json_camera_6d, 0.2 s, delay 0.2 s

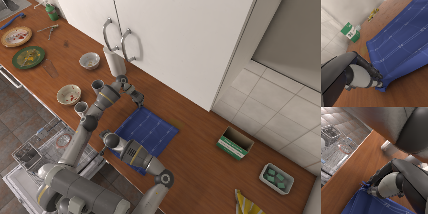R -315 197 1150, -2 48 88, -71 -63 33, 0, tips 11 31 105, 20 43 106, 5 43 106, -8 36 47, -18 35 43. L -134 -8 1268, 14 57 81, -82 -40 42, 0, tips 13 -31 106, 20 -42 106, 7 -41 106, -8 -36 47, -18 -35 43. Camera 1125, -2 -51 -86
{"right": {"position": [-0.315, 0.197, 1.150], "rotation": [-0.708, 0.615, -0.348, -0.706, -0.629, 0.326], "gripper": 0.000, "thumb": [0.011, 0.031, 0.105], "index": [0.020, 0.043, 0.106], "middle": [0.005, 0.043, 0.106], "ring": [-0.008, 0.036, 0.047], "little": [-0.018, 0.035, 0.043]}, "left": {"position": [-0.134, -0.008, 1.268], "rotation": [-0.563, 0.717, -0.412, -0.815, -0.399, 0.420], "gripper": 0.000, "thumb": [0.013, -0.031, 0.106], "index": [0.020, -0.042, 0.106], "middle": [0.007, -0.041, 0.106], "ring": [-0.008, -0.036, 0.047], "little": [-0.018, -0.035, 0.043]}}

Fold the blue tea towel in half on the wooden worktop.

{"right": {"position": [-0.314, 0.197, 1.147], "rotation": [-0.708, 0.615, -0.348, -0.706, -0.629, 0.325], "gripper": 0.000, "thumb": [0.015, 0.051, 0.098], "index": [0.018, 0.035, 0.102], "middle": [0.004, 0.035, 0.102], "ring": [-0.009, 0.037, 0.047], "little": [-0.018, 0.035, 0.043]}, "left": {"position": [-0.132, -0.009, 1.264], "rotation": [-0.563, 0.715, -0.414, -0.816, -0.401, 0.417], "gripper": 0.000, "thumb": [0.014, -0.054, 0.098], "index": [0.018, -0.035, 0.103], "middle": [0.005, -0.033, 0.102], "ring": [-0.009, -0.035, 0.047], "little": [-0.017, -0.034, 0.043]}}
